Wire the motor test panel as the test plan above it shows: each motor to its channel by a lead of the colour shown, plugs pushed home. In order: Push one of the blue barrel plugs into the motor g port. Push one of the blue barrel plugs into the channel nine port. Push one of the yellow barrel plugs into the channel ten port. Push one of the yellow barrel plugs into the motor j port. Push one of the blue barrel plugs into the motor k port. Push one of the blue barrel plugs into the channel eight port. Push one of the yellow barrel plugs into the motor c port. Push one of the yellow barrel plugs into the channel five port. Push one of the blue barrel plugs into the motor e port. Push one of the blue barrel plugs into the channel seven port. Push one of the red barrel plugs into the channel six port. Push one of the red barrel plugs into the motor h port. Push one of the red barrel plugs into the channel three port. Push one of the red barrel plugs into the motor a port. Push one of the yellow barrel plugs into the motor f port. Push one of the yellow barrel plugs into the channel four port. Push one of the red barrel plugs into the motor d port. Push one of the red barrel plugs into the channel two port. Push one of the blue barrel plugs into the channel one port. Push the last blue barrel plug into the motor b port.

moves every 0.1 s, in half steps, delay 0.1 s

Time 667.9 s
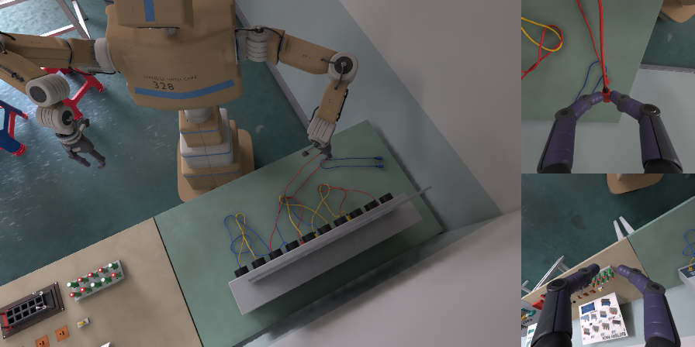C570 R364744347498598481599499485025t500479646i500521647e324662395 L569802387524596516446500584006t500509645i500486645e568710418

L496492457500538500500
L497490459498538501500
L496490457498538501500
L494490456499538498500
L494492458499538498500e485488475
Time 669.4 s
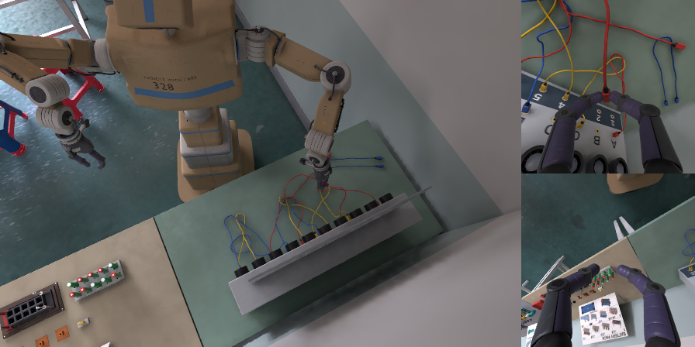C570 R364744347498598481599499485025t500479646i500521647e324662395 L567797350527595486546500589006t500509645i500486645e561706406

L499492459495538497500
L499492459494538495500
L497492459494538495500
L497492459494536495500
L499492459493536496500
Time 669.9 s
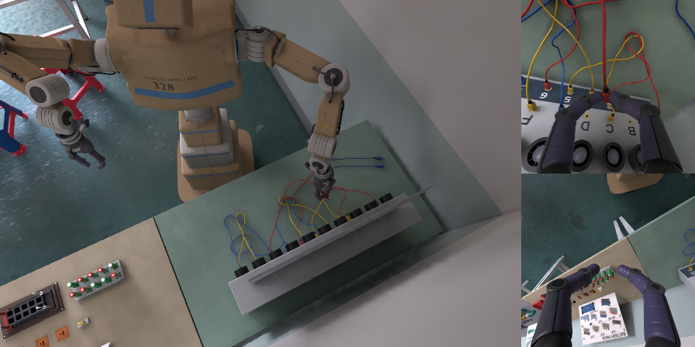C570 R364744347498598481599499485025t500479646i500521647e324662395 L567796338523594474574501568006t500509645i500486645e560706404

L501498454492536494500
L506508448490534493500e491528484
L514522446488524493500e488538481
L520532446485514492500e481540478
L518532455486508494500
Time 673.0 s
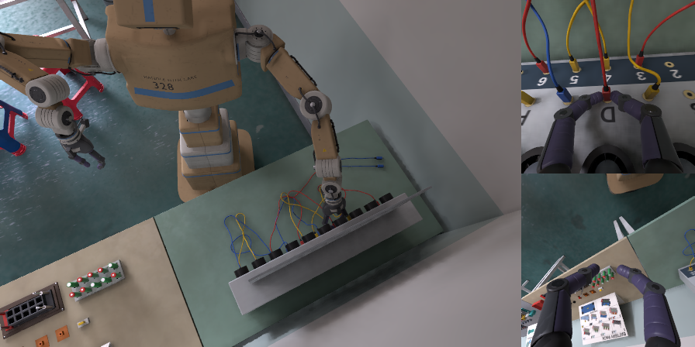C570 R364744347498598481599499485025t500479646i500521647e324662395 L576804309521586454591500542009t500511645i500486645e547720391

Lt500509500i500493501
Lt500510500i500495501
Lt500506501i500498502
hold
hold
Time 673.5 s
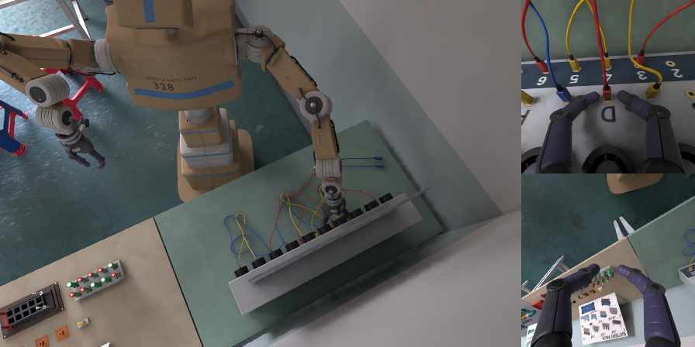C570 R364744347499598481599499485025t500479646i500521647e324662395 L576804309521586454591500542025t500522646i500480646e548720391

L498494507
L492478517
L485460534
L473454558500498500500
L464456577500494500500
L471468581501482502500
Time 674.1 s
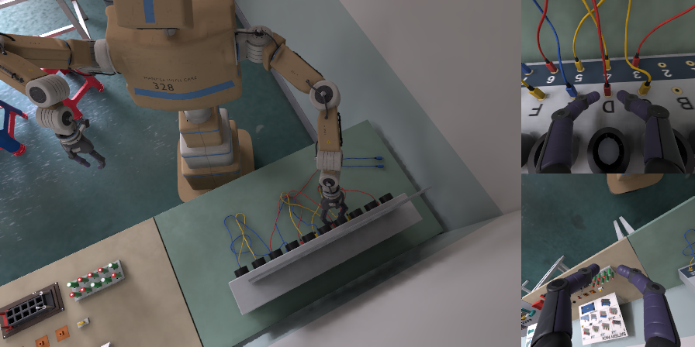C570 R364744347498598481599499485025t500479646i500521647e324662395 L573798315522586454590500543025t500521646i500480647e556714398

L482484576502470501500e520484527
L495496562502464501500e505488509
L503504553502462499500
L506508548500460500500
L505508546500460500500
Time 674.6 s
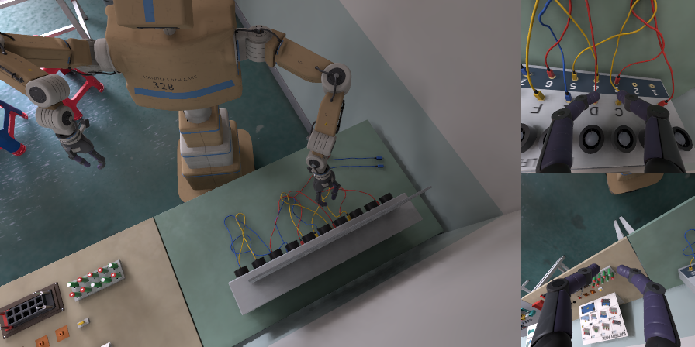C570 R364744347498598481599499485025t500479646i500521647e324662395 L570795333533586461576500565025t500521646i500480647e562709407

L505510546502460499500
L505512546502462501500
L505512546500462500500
L508510548500460500500
L508510548502460499500
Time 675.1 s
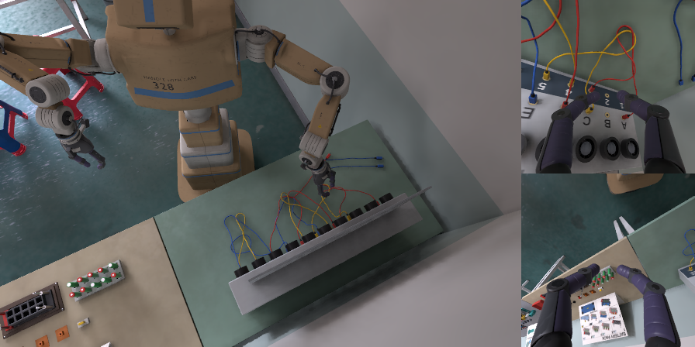C570 R364744347498598481599499485025t500479646i500521647e324662395 L572799346544586475549501587025t500521646i500480647e561711405

L507512546502460499500
L506512544500460500500e489504482
L506512542500462500500e486494479
L504512543500462500500e484496480
L505512544500462500500e487498483
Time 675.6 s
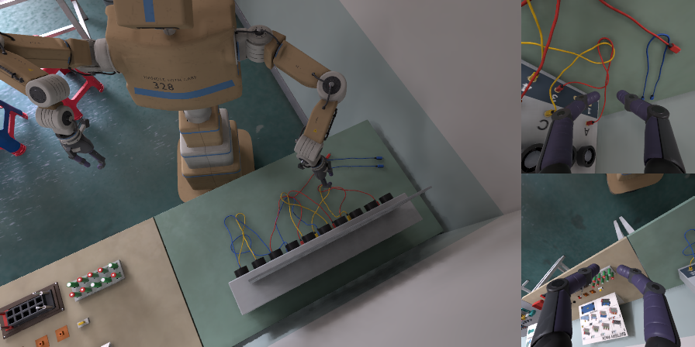C570 R364744347498598481599499485025t500479646i500521647e324662395 L574803358550586492514501599025t500521646i500480647e559713402

L506512544500462500500e490504488
L509514545502460499500e490508488
L509514547502460501500e494514493
L508512543500462500500e497510497
L507510546500462500500e497504497
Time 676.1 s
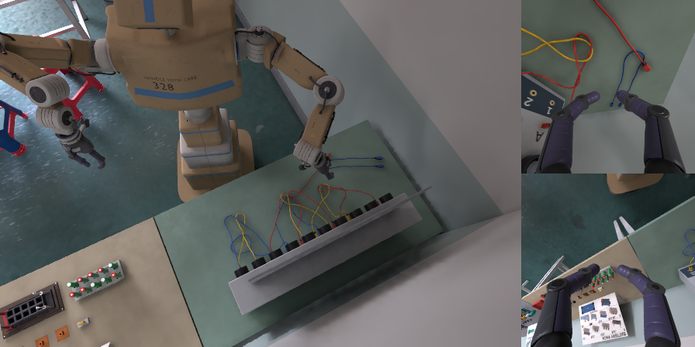C570 R364744347498598481599499485025t500479646i500521647e324662395 L576807370549586511478500598025t500521646i500480647e557714400

L507510546500460500500e497506497
L506508544500460500500
L506512544500462500500
L507512546501460502500
L509512545501462502500
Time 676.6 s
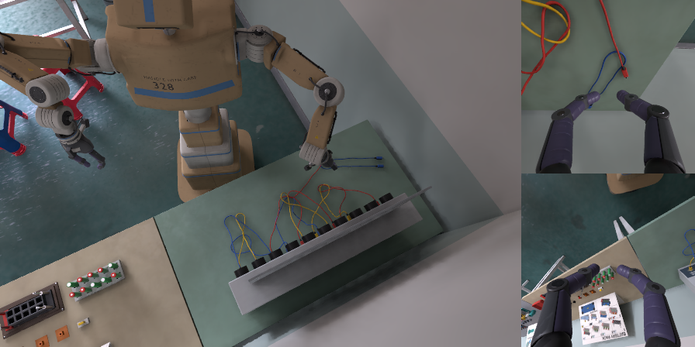C570 R364744347498598481599499485025t500479646i500521647e324662395 L578811382542586527445501583025t500521646i500480647e558716401

L507518546500462500500
L505524544500464500500
L503532530500474500500
L503536516500486500500
L500524506
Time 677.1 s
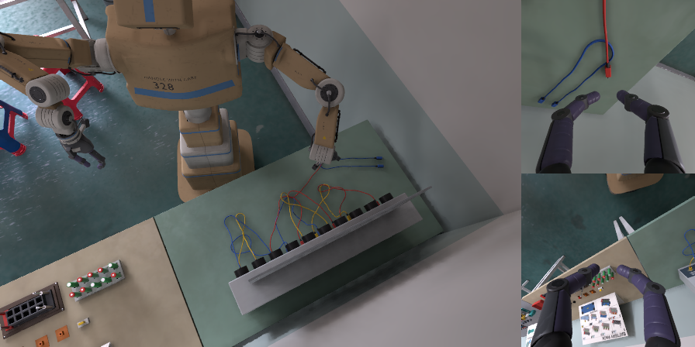C570 R364744347498598481599499485025t500479646i500521647e324662395 L579817393531587539421500562025t500521646i500480647e559721403

hold
hold
hold
L499510502t500497499i500504499
L501524502t500493498i500510497
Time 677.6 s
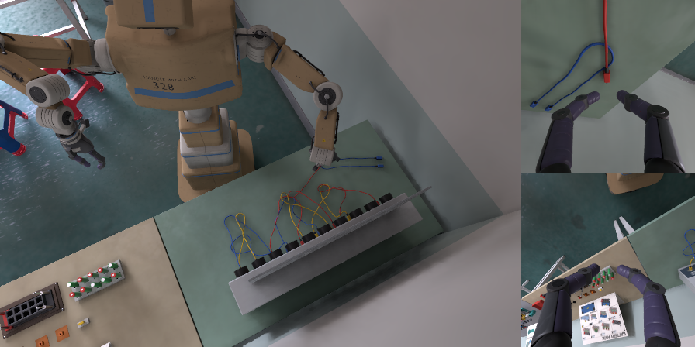C570 R364744347498598481599499485025t500479646i500521647e324662395 L579821393530587540420500560025t500521646i500480647e559724403

L501532502t500497499i500504499
L501534502498502499500t500501501i500498501
L497532505
L497524505500502500500t500502501
L497512503
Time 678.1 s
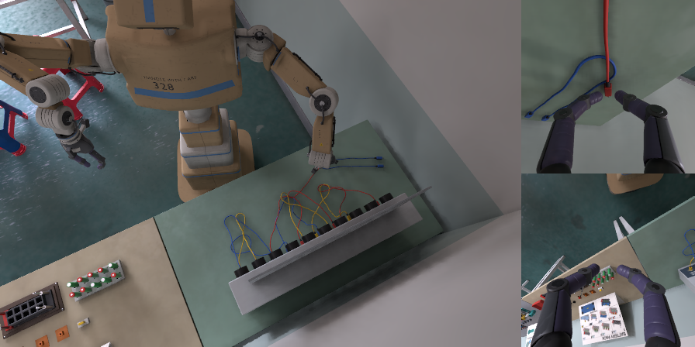C570 R364744347498598481599499485025t500479646i500521647e324662395 L580830393531587539420501561019t500519646i500483646e556730401

hold
hold
hold
Lt500495500i500505500
hold
L499500502t500495500
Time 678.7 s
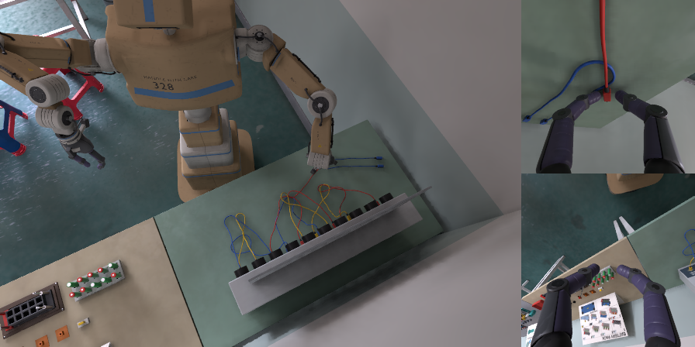C570 R364744347499598481599499485025t500479646i500521647e324662395 L580831394531586540421500561020t500518646i500481647e555731401

Lt500495500i500506499
Lt500495500i500506499
L497498503t500495500
L499498502t500495500i500506500
Lt500494497i500509496
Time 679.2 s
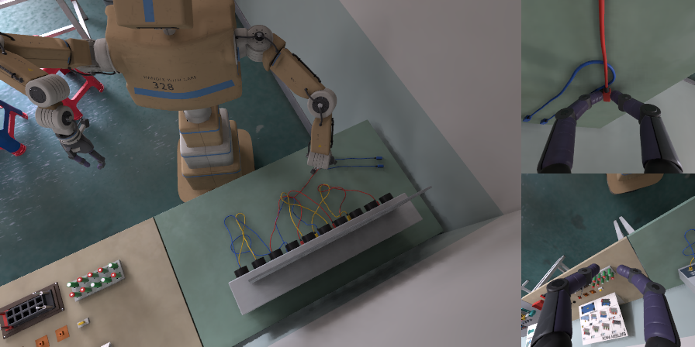C570 R364744347499598481599499485025t500479646i500521647e324662395 L579831394531587539421500561009t500511646i500485647e555731401

Lt500484492i500524488
L499496502t500475484i500537476
L499488502t500473483i500538475
L499474502t500475485i500536478
L499458502t500482490i500528485
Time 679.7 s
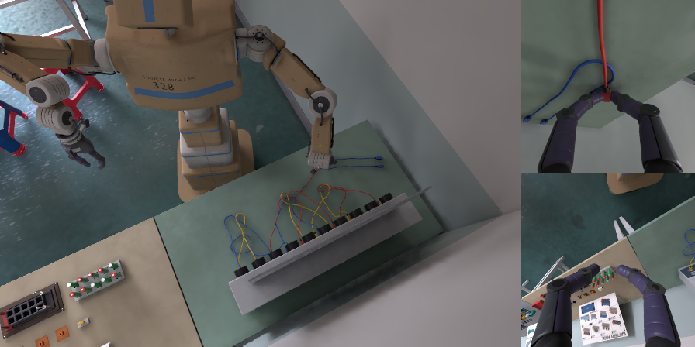C570 R364744347498598481599499485025t500479646i500521647e324662395 L580831394531587539421500561005t500509645i500487646e555730401

L501442502t500488494i500520491
L499442502t500488495i500519492
L497454503t500485493i500523489
L497470503t500482491i500527486
Lt500487494i500519492
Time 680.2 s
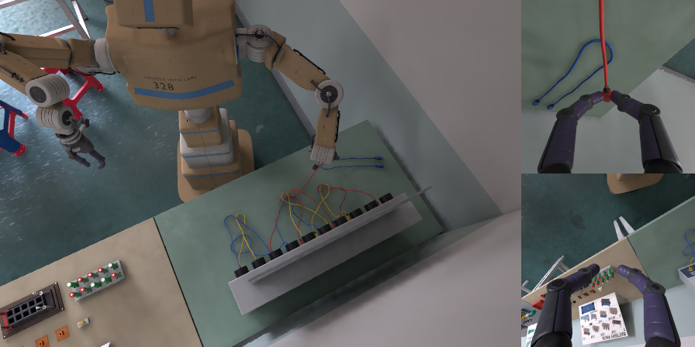C570 R364744347498598481599499485025t500479646i500521647e324662395 L580819393531587539421501561006t500510646i500487646e560723405

L499494502
hold
hold
Lt500481489i500519490
Lt500479488i500521487
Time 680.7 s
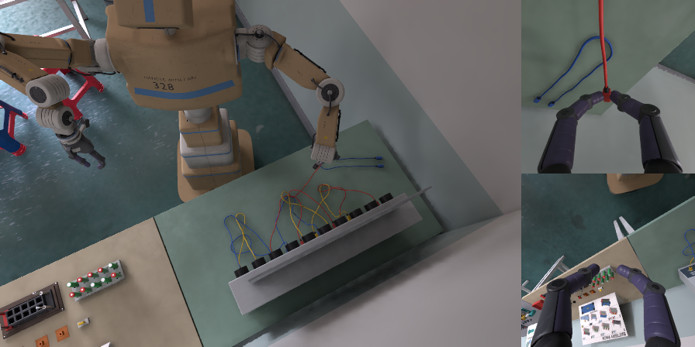C570 R364744347498598481599499485025t500479646i500521647e324662395 L580817393531587539421500561006t500510646i500487646e560722405

Lt500480488i500522487
Li500524487
Lt500483490i500525487
hold
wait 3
L499478502
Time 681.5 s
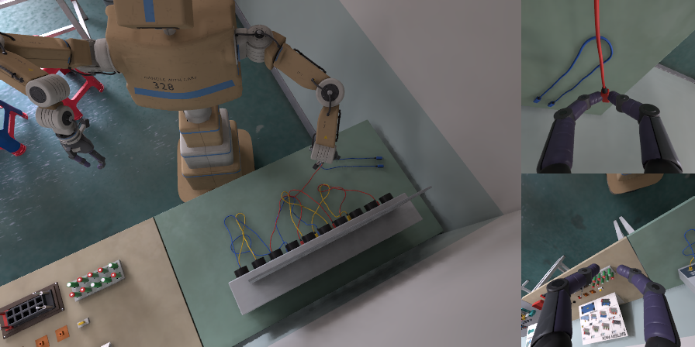C570 R364744347498598481599499485025t500479646i500521647e324662395 L580817393531587539421500561006t500507644i500485645e560722405

L498456501e504470501
L499432498e503444495
L502414493e496424493
L509414481e488430487
L514424469e476446476
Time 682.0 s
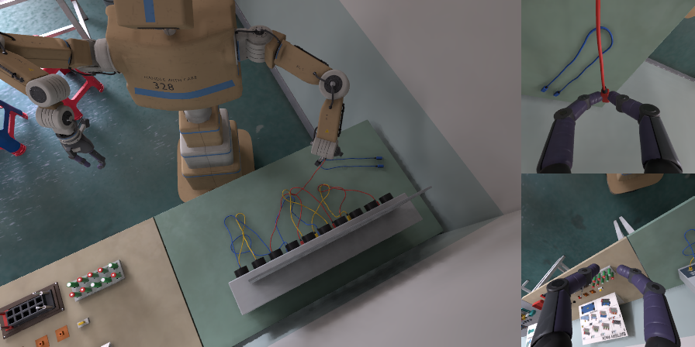C570 R364744347498598481599499485025t500479646i500521647e324662395 L580804392531587539421501561006t500507644i500485645e561711406

L517442466e473464472
L514460471e476480476
L506478486e485494484
L501490498e491498490
hold
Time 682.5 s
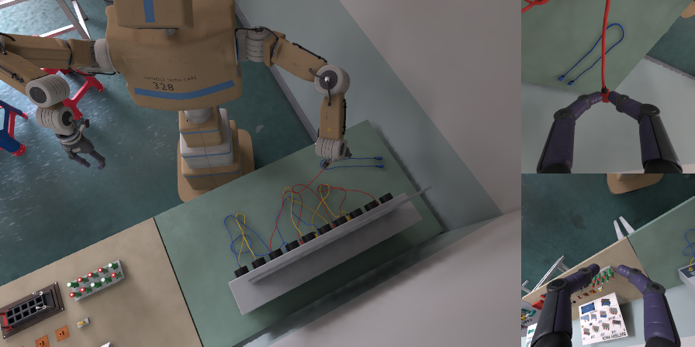C570 R364744347498598481599499485025t500479646i500521647e324662395 L584791385530587539421500561006t500507644i500485645e557702401

hold
hold
hold
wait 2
B506502501
B516506501
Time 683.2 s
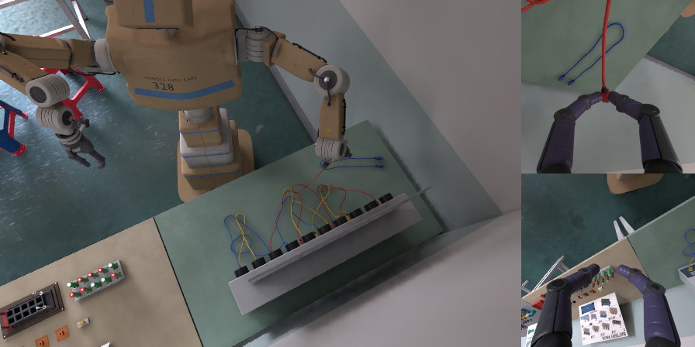C570 R364744347498598481599499485025t500479646i500521647e324662395 L584791385531587539421500561006t500507644i500485645e557702401

B525509501
L503500495500500500500 B530511502
B532512502
B528511501
B521508501
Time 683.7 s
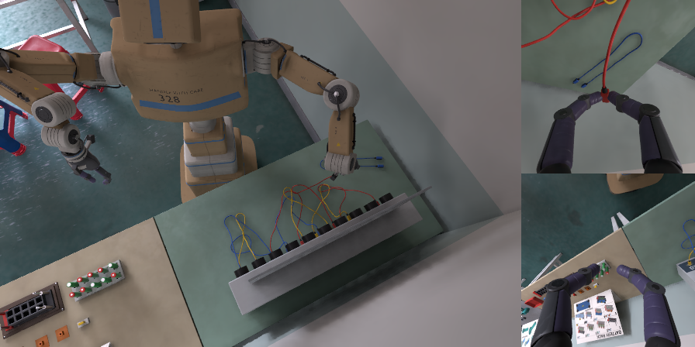C570 R372744332498598481599499485025t500479646i500521647e331662382 L591792372531587540421500561006t500507644i500485645e563702389

B511504501
L494494508
hold
hold
hold
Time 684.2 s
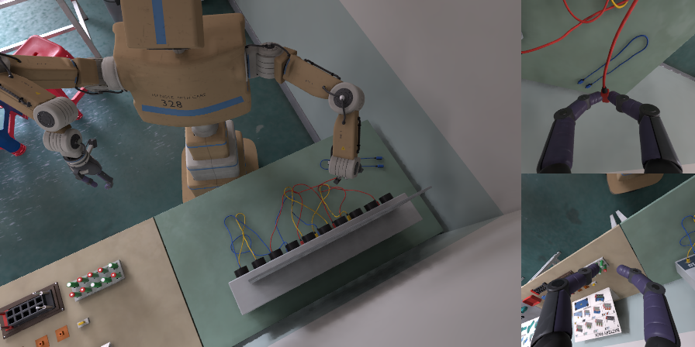C570 R374743330499598480599498486025t500479646i500521647e333662377 L593791369531587539420501560006t500507644i500485645e566701385

hold
hold
hold
hold
hold
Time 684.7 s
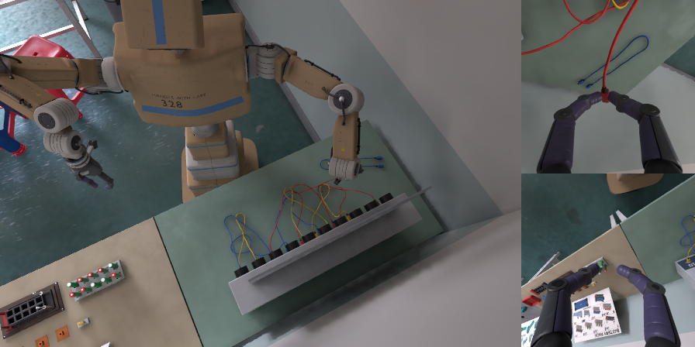C570 R374744329499598481599499486025t500479646i500521647e333662377 L593791369531587539420501560006t500507644i500485645e566701385

hold
hold
L502498493497512505500
L507498481494524508500
L510496478491532511500
L510496478489534512500
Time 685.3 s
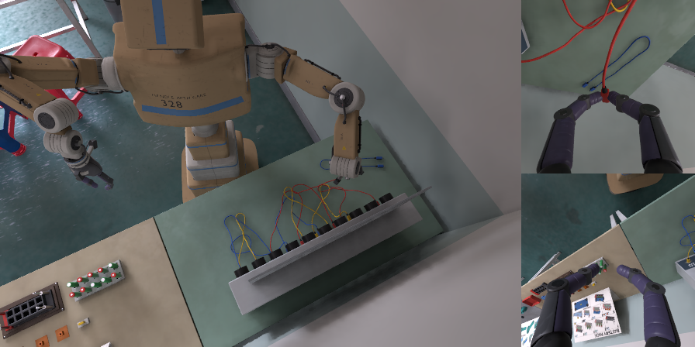C570 R374744329499598481599499486025t500479646i500521647e333662377 L594792366531588535426499567006t500507644i500485645e567701386

L510496476489536513500
L509496474491536511500
L511496474493538510500
L511496474494538508500e513512517
L509496474493538506500e513514515
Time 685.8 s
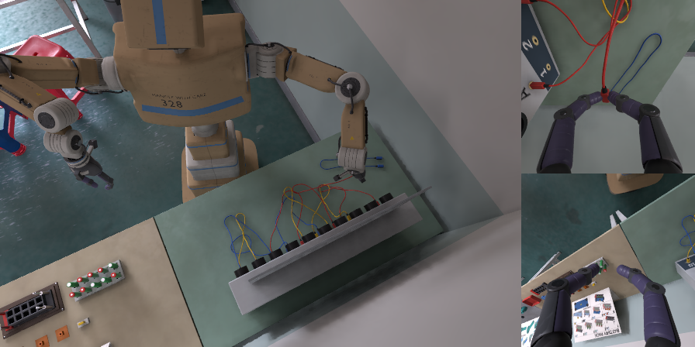C570 R374744329499598481599499486025t500479646i500521647e333662377 L597792359530594517452499588006t500507644i500485645e571699393

L508494479495536506500e510510514
L507494479497538503500e506508507
L505498480498538501500e506512505
L504500478500540500500e506518505
L505500480500538500500
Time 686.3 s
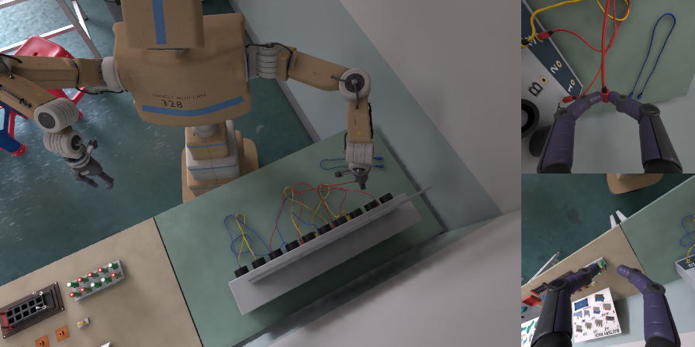C570 R374744329499598481599499486025t500479646i500521647e333662377 L600792352529596504485500599006t500507644i500485645e574702397

L504500484500538500500
L502498487498538501500e508510512
L499498490498538499500
L498500492499538498500
L495498491500540500500e508514514
